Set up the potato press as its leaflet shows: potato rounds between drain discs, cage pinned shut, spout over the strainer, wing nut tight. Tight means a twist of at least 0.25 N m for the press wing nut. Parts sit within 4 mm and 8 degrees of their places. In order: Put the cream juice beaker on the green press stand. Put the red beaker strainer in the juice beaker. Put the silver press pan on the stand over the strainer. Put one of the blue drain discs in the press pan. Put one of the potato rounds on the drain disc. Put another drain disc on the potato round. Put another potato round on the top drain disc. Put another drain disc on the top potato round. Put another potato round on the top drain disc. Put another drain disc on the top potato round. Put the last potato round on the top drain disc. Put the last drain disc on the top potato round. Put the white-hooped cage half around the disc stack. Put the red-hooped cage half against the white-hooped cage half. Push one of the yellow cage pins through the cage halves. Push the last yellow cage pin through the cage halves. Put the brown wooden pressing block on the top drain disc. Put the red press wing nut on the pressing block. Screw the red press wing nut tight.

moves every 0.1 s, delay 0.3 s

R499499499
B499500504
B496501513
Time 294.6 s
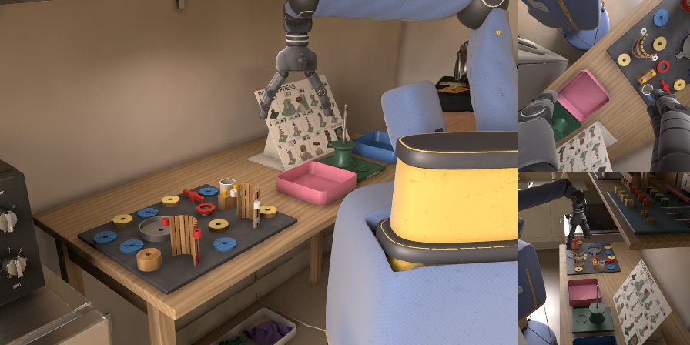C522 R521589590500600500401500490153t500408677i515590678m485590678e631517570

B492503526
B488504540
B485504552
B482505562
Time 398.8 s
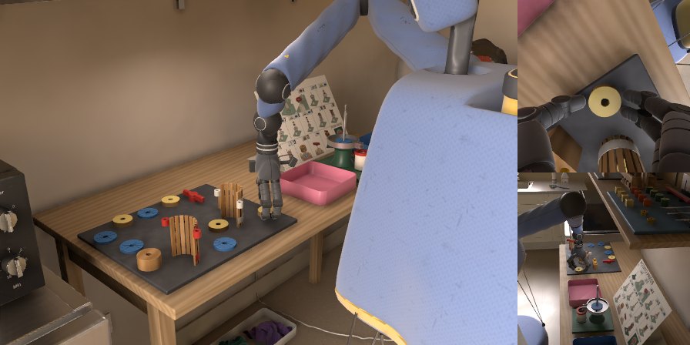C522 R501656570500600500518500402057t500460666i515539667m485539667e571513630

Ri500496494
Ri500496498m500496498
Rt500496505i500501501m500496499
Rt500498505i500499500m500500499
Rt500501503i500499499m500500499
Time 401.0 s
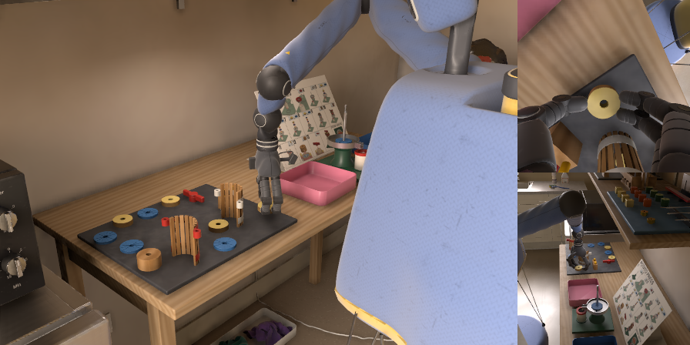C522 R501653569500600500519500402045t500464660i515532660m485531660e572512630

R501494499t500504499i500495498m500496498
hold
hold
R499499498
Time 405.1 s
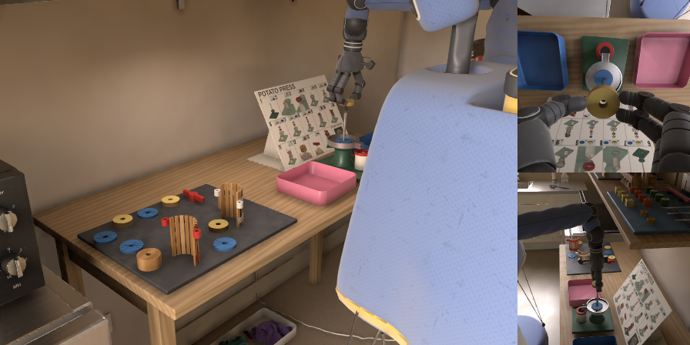C522 R570603669495600504430499428045t500463661i515531658m485530658e677513631

hold
hold
hold
hold
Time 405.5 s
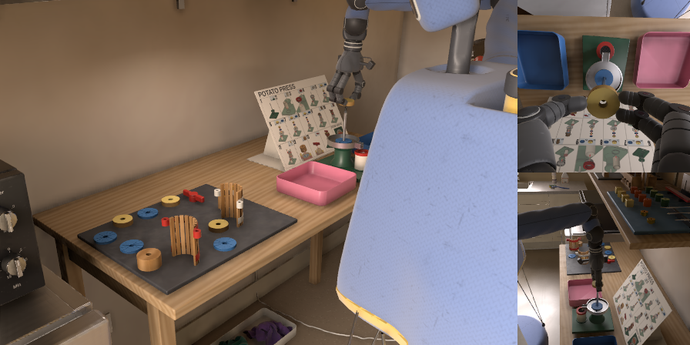C522 R570602669495600505430500428045t500463661i515531658m485530658e677512631

R500498498
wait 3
R500498497
R501497497
R501499497
R500501498
R499504499
R499506499
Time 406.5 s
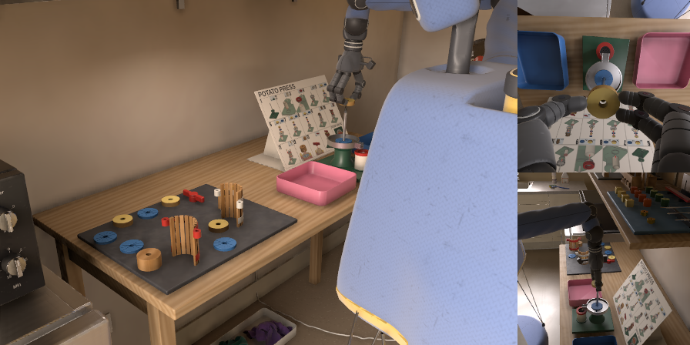C522 R570602668495600505430500428045t500463661i515531658m485530658e677512631

R500507498
R500507497
R500506498
R500504498
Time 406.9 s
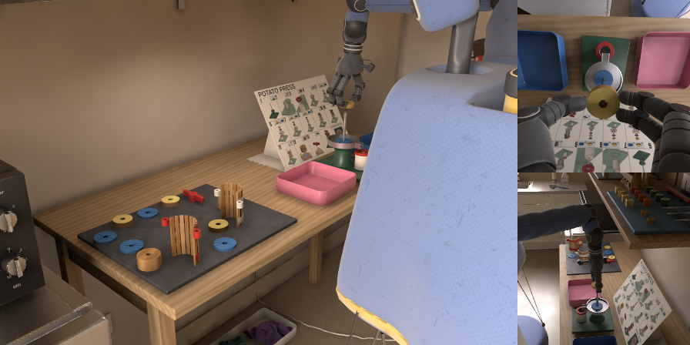C522 R570605668495600505430500428045t500463661i515531658m485530658e677513631

hold
hold
hold
hold
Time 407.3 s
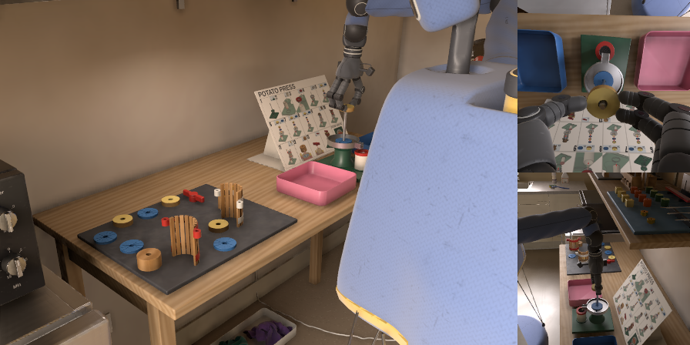C522 R570608668495600505430500428045t500463661i515531658m485530658e677515632

hold
R500502499
R501505499499500499500
R500510499498500498500e494501503
R499515499498500498500
R499520499498500497500
R500522499498500497500
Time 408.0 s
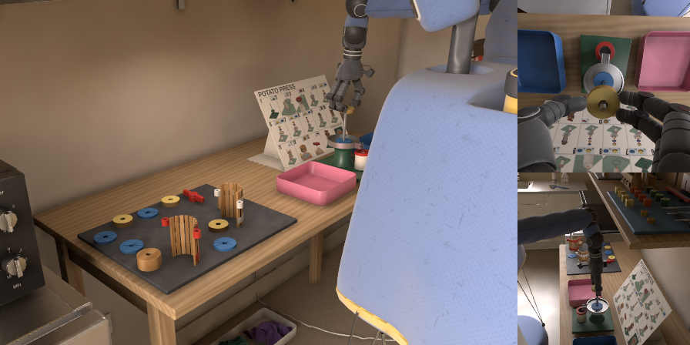C522 R570609668496600504430500428045t500463661i515531658m485530658e677516632

R500524499498500498500
R500523499e499510506
R501520499
R501515499
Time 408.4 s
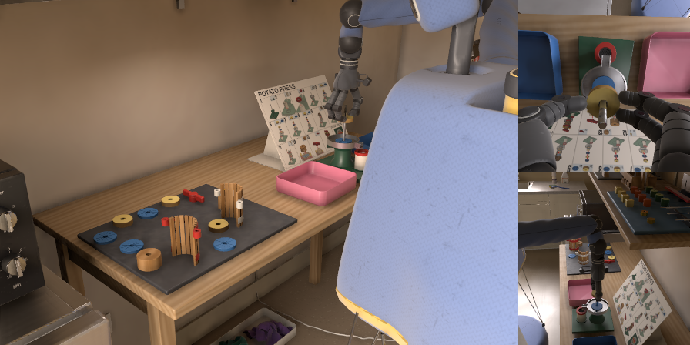C522 R570619668500600500430500428045t500463661i515531658m485530658e672517635

R501512498
R501508498
R501503498
hold
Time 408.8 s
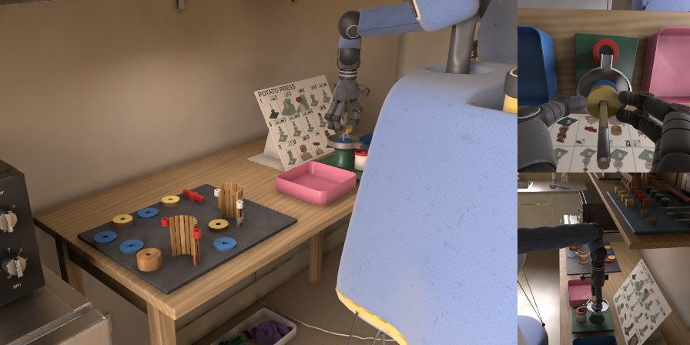C522 R570627669500600499430500428045t500463661i515531658m485530658e672520637

hold
hold
hold
Rt500502500i500498500m500498500
Rt500499500i500499500m500499500
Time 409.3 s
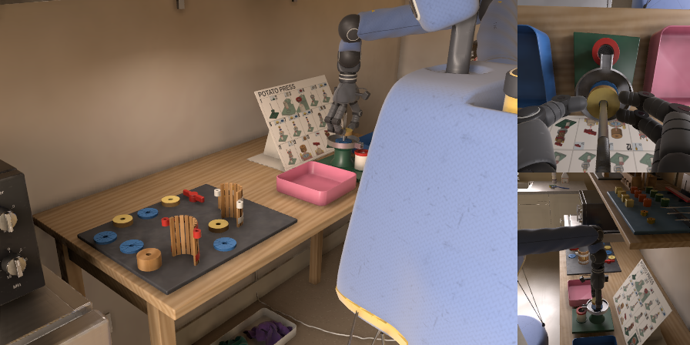C522 R570629668500600500430500428045t500463661i515531658m485530658e672521637

Rt500498502i500501500m500501500
Rt500497504i500503502m500503502
Rt500496507i500504504m500504504
Rt500496507i500506508m500504507
Rt500497503i500506508m500506508
Rt500499500m500505506
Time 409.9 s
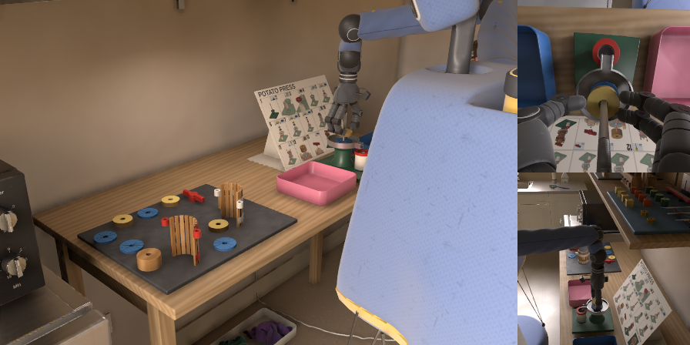C522 R570629668500600500430500428050t500460664i515533660m485532659e672521637

Rt500501499i500502503m500504504
Rt500501499i500501501
Rt500502498
hold
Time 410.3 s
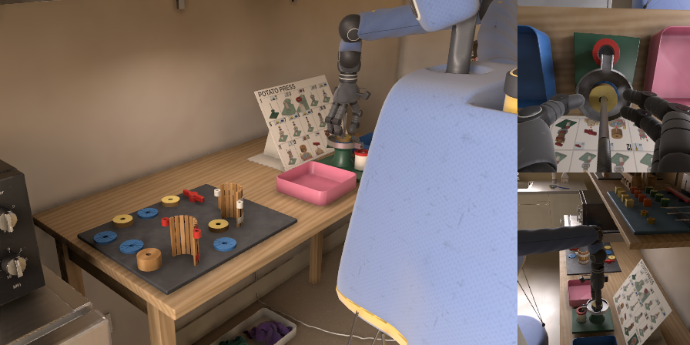C522 R570629668500600500430500428060t500457668i515540668m485539668e672521637

Rt500500499
Rt500499501
Rt500499501
hold
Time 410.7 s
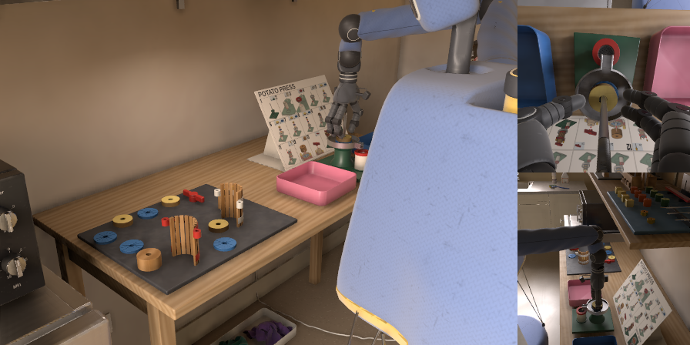C522 R570629668500600500430500428060t500458668i515540669m485540669e672521637

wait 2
R505496492t500501499i500499499m500499499
R512493485
R518491476500499500500e524505492
R519490469500497500500m500500499e525505490
R508490461500495500500e516502493
R494492455500493500500e502496497
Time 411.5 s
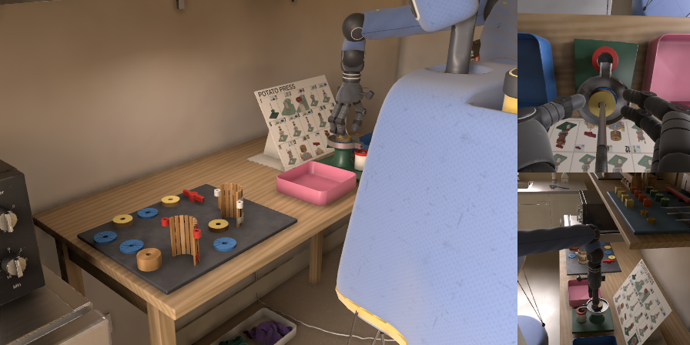C522 R574627665500600500430500428058t500459667i515539668m485539668e675522636

R479496454500492499500e485488502
R469499456499492499500e473485506
R465499459499492500500e468485507
R466498460499491500500e468486506
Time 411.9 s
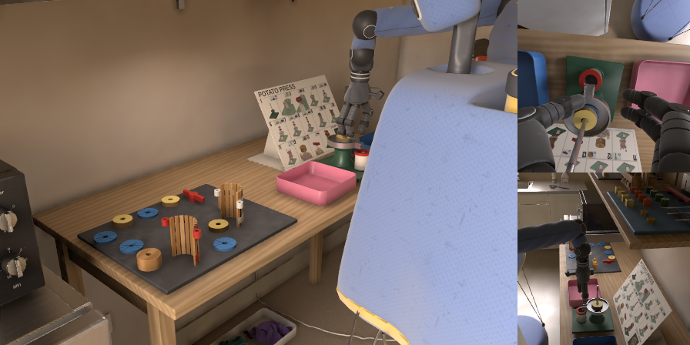C522 R575624649500600501436500423058t500459667i515539668m485539667e682522633

R468499459499489500500e468487504
R469500459499486501500e468488504
R471499459499484501500e469488503
R472498459499483501500e468488503
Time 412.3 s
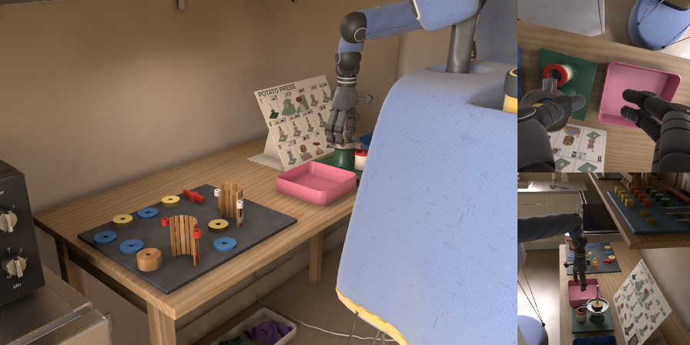C522 R562624632501600501446501416058t500459667i515539668m485539667e668514635

R473499460499483500500e467489502
R472499460499483500500e464488501
R470500459499482501500e462489500
R470501460499482501500e461490500
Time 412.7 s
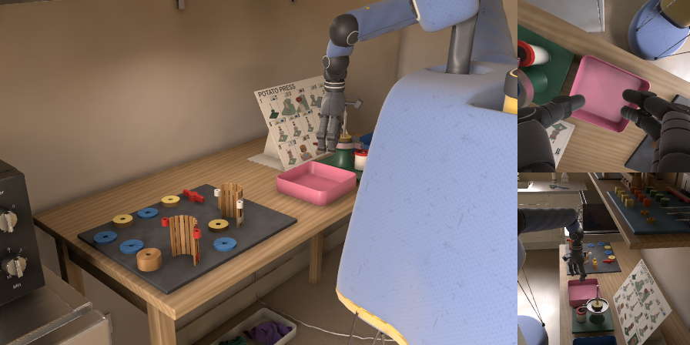C522 R550625615501600501467501406058t500459667i515539668m485540667e653507635

R472501461499483501500e461492499
R474500461499483500500e462493497
R474499460499482500500e461492495
R473498460499482501500e461492493
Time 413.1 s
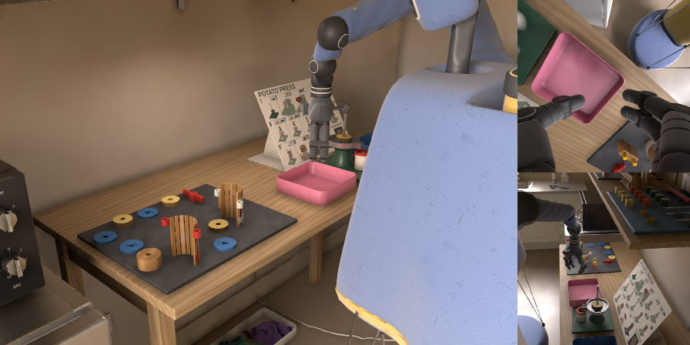C522 R539625599501600501491501400058t500459667i515539668m485539667e636500635

R473497460499483501500e461491492
R474496460499483501500
R474497461500482500500
R473497461500482500500e459494488
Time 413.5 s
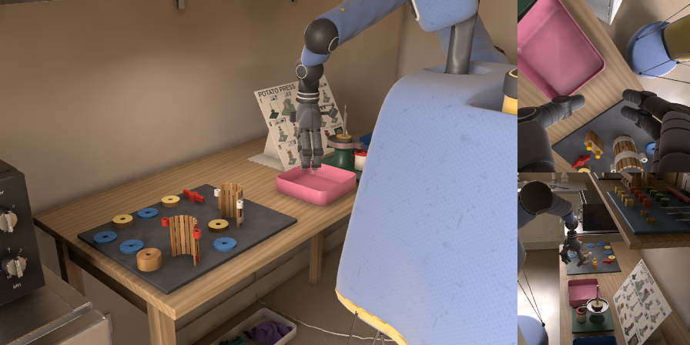C522 R528625583501600501516501401058t500459667i515539668m485539667e617495631

R472497461499483500500e460493486
R472497462499483501500e462494485
R473497462499483501500e462495484
R473498461499483500500e461497483
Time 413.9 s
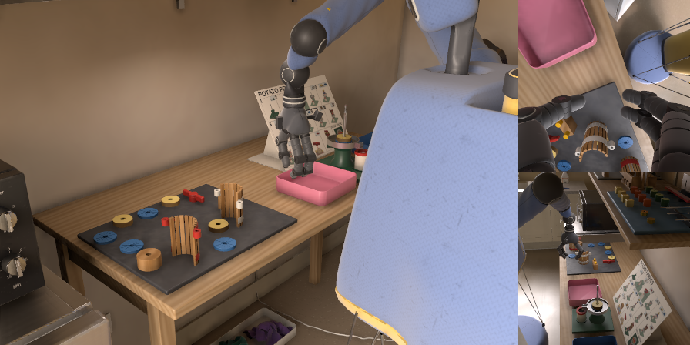C522 R517624567501600501541501409058t500459667i515539668m485539667e599491625

R473500460500483500500e460499481
R472503461500483501500e459501480
R471503463499483501500e460501480
R469503465499483500500e461502479
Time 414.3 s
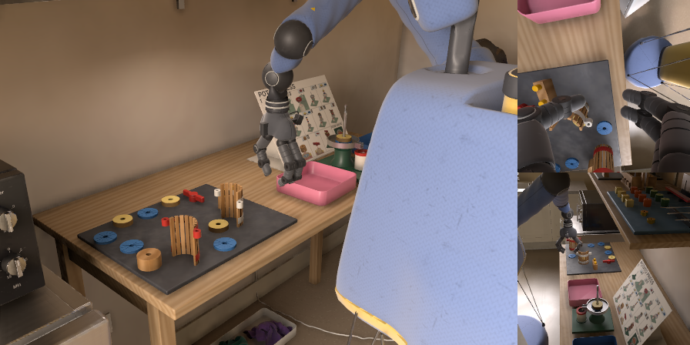C522 R506624552501600501562500421058t500459667i515539668m485539667e581487617

R464508467500484500500e458506477
R461513469500485501500e457510476
R460516472500485501500e457512478
R462520475499485501500e459514479
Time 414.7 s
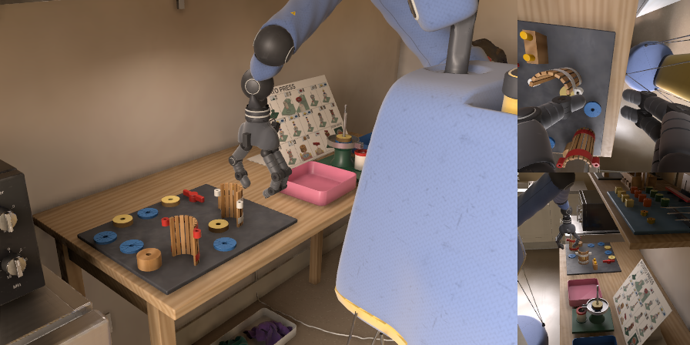C522 R494626537501600500579500439058t500459667i515539668m485540667e564486607

R471528483500490501500
R481534491500495501500
R491532496
R497523499
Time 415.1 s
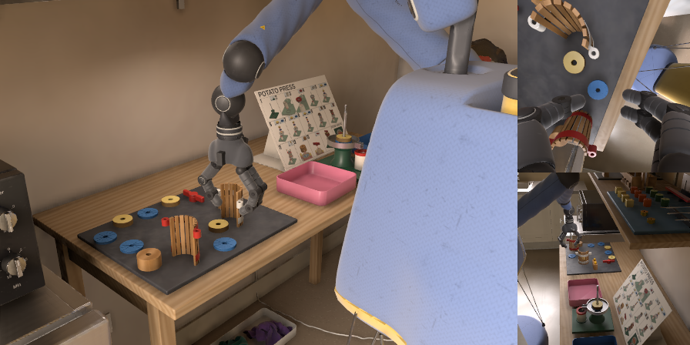C522 R478633526501600500590499457058t500459667i515539668m485539667e545491595

R501511499
hold
hold
hold
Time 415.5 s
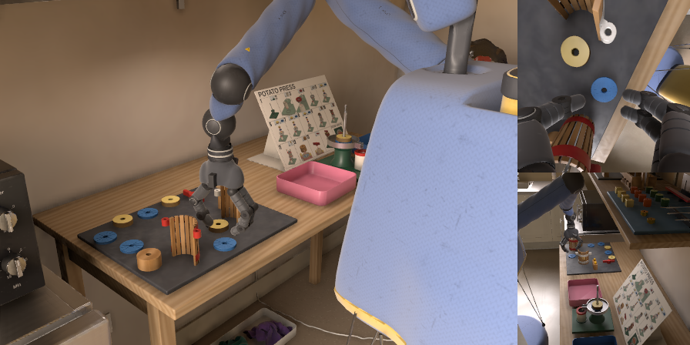C522 R474645525501600500591500459058t500459667i515539668m485539667e535499593

hold
hold
R500500499
R500500500
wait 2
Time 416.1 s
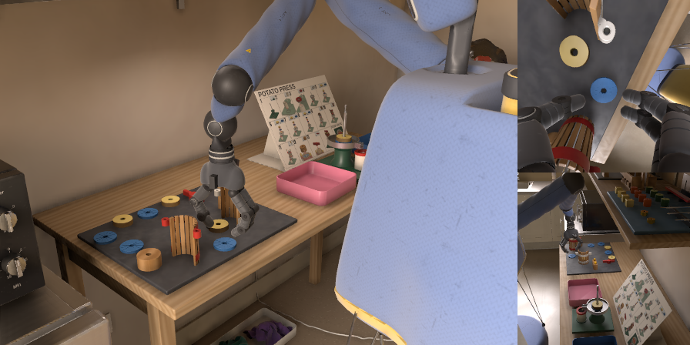C522 R474645524500600500591500459058t500459667i515539668m485539667e535500594

hold
R500501499
R500504499
R500507499
R500510499
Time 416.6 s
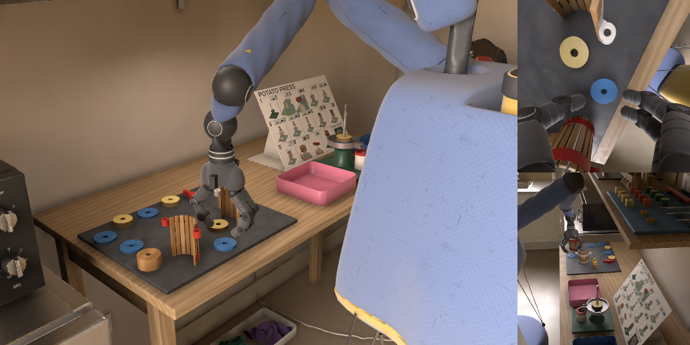C522 R474646525500600500591500459058t500459667i515539668m485539667e535500594

R500513500e495508501
R500514501
R500513501
R500511500
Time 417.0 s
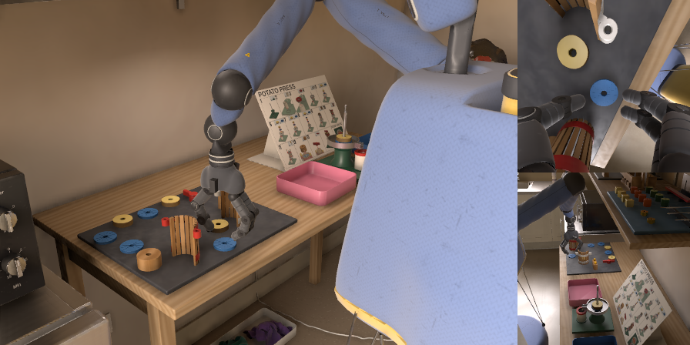C522 R474649525500600500591500459058t500459667i515539668m485539667e534502594

R500509499
R500506498
hold
hold
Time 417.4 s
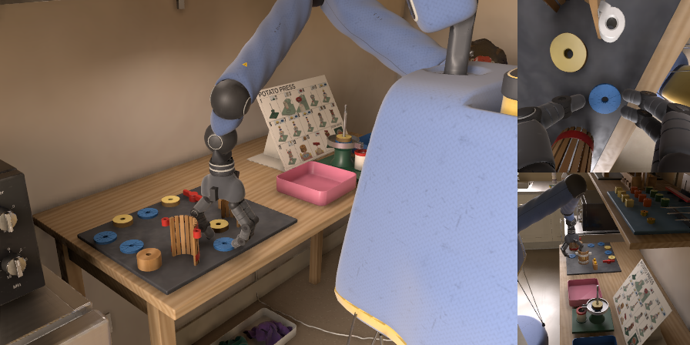C522 R474654526500600500591500459058t500459667i515539668m485539667e531505595

hold
R500501499t500502497i500497494m500496494
R501502499t500505493i500496493m500495493
Ri500496493m500495494
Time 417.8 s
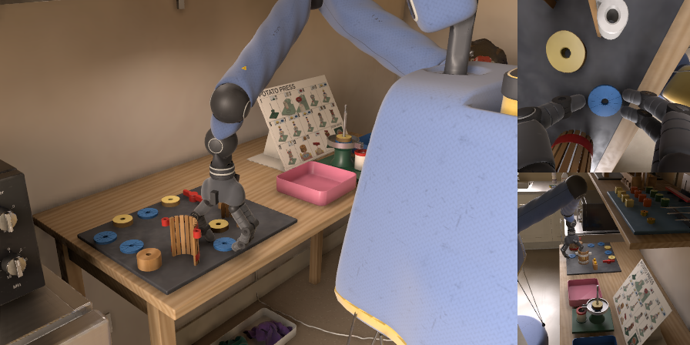C522 R474656526500600500591500459058t500459666i515539668m485539667e531506595

R500500498t500503495i500496497m500496497
Ri500496499m500496499
Rt500501499i500495499
Rt500502500i500495500m500495500
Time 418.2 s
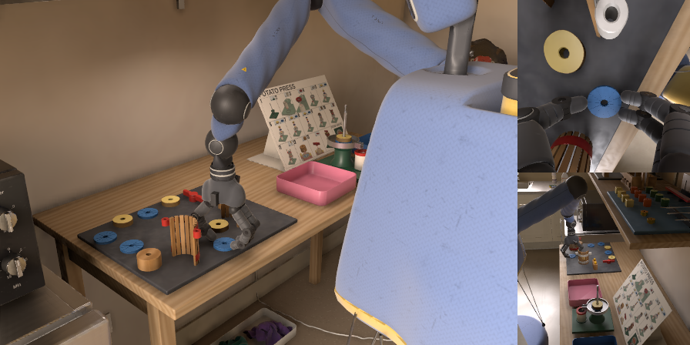C522 R474657526500600500591500459048t500464660i515534661m485534661e530507595

Rt500500502i500499499m500499499
Rt500503501i500498499m500498499
Rt500505500i500497498m500497498
Rt500506499
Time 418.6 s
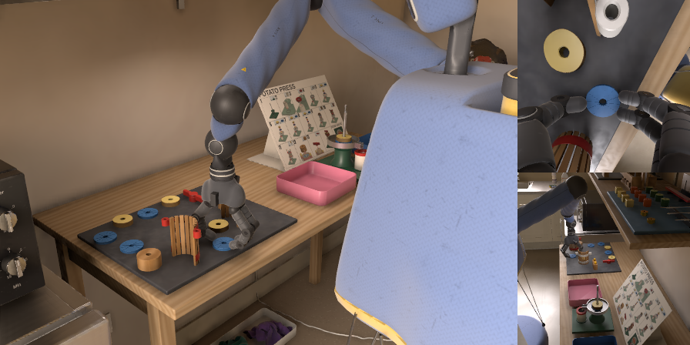C522 R474657526500600500591500459047t500462659i515531661m485532661e530507595

Rt500506498i500496499m500496499
Rt500507497
hold
hold
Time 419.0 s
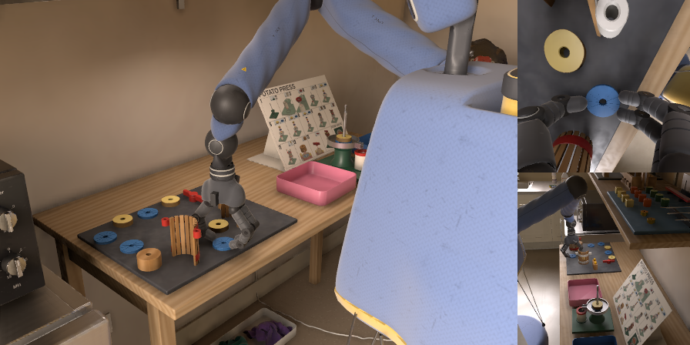C522 R474657526500600500591500459047t500463661i515532660m485532660e530507595

R500498499
R500496499
R500493499
R501492499
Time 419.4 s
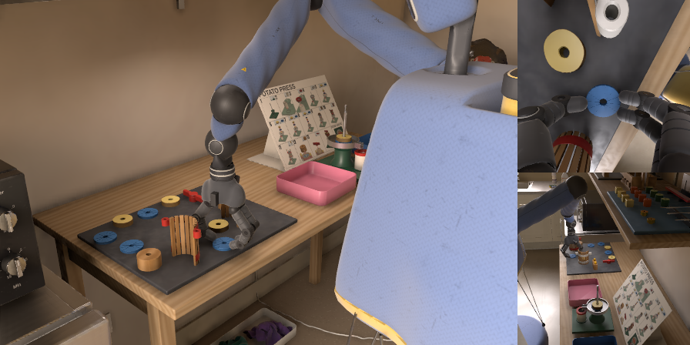C522 R474657526500600500591500459047t500463660i515532660m485532661e530507595

R501491499
R501491499
R500491499
R500492499
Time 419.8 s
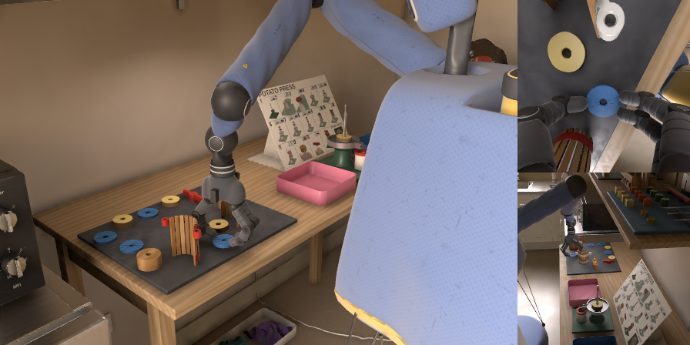C522 R475654526500600500591500459047t500463660i515532660m485532661e531506595

R500491499e504494499
R500491499e504493499
R500492499
R500494499
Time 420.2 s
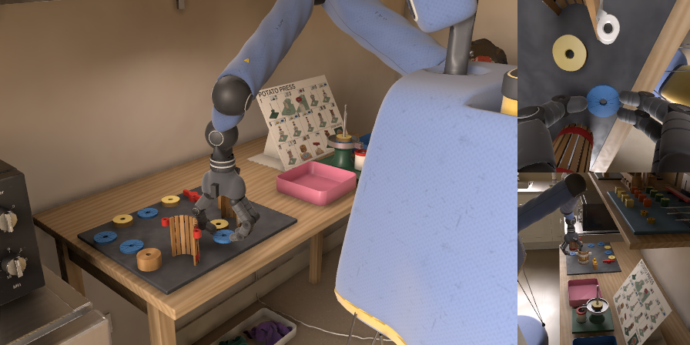C522 R475651526500600500591500459047t500463660i515532660m485532661e533504595

R500496499
hold
hold
hold
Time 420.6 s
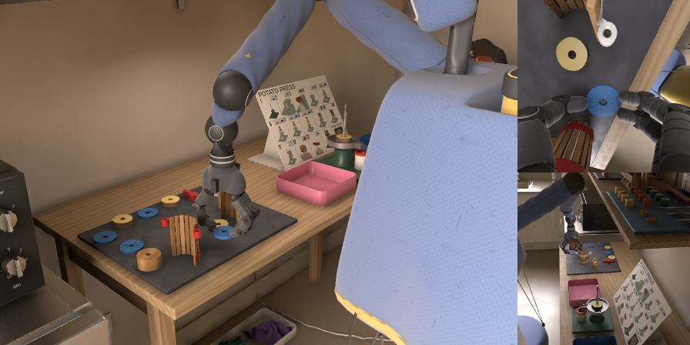C522 R475648526500600500591500459047t500463660i515532660m485532661e534501594

R501491498
R502481498
R504469499
R508463500500501500500e522478502
R518463507500506500500e531477509
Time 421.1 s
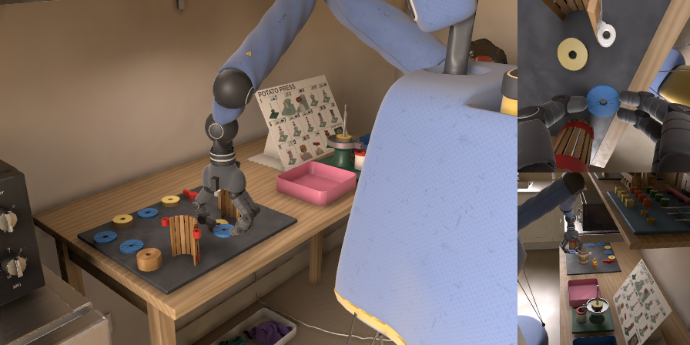C522 R475646526500600500591500459047t500463660i515532660m485532661e535500594

R530468515500511500500e538482518
R537474522500514500500e544487525
R540477525500514499500e547489526
R539481529500515499500e548492526
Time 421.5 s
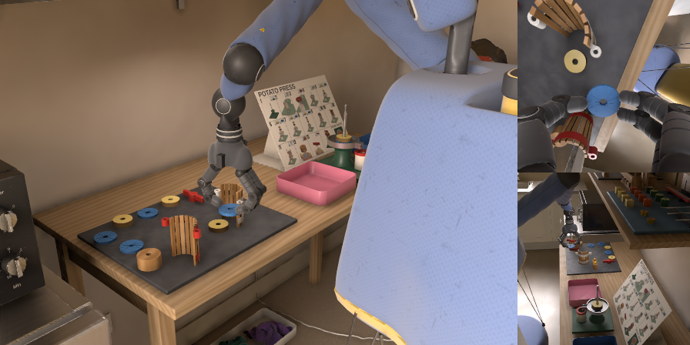C522 R480632528499600500589501454047t500463660i515532660m485532661e545491596

R536483532500516499500e548494526
R530486535500517499500e546497525
R526489537500517499500e545501523
R525491538500518499500e545503521
